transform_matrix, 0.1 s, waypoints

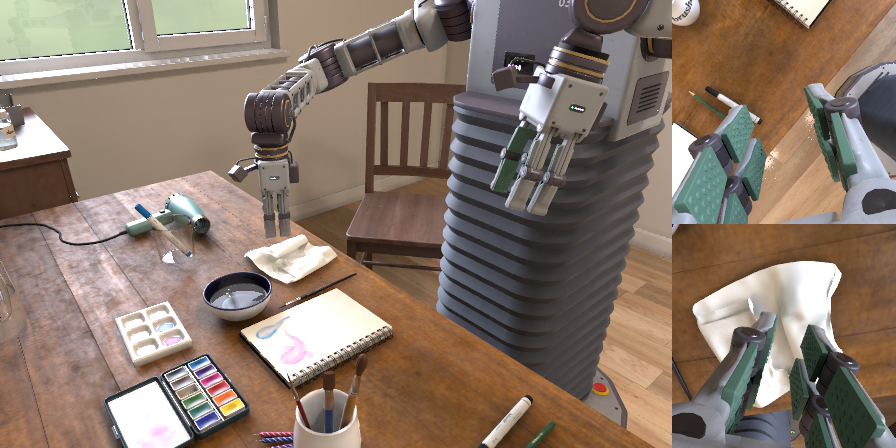R 567 -252 86, 0 0 -100, -45 -89 0, 23. L 472 222 289, 21 -15 -97, -57 -82 0, 45. Camera 1019 552 535, -54 -72 -44, -80 61 -2
right matrix: 0.891 -0.454 0.002 0.567 -0.454 -0.891 0.001 -0.252 0.001 -0.002 -1.000 0.086; gripper: 0.023
left matrix: 0.793 -0.572 0.211 0.472 -0.552 -0.820 -0.152 0.222 0.260 0.005 -0.966 0.289; gripper: 0.045

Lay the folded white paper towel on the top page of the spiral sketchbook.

right matrix: 0.952 -0.305 0.001 0.565 -0.305 -0.952 0.000 -0.263 0.001 -0.001 -1.000 0.086
left matrix: 0.787 -0.576 0.220 0.472 -0.553 -0.818 -0.161 0.223 0.273 0.005 -0.962 0.289
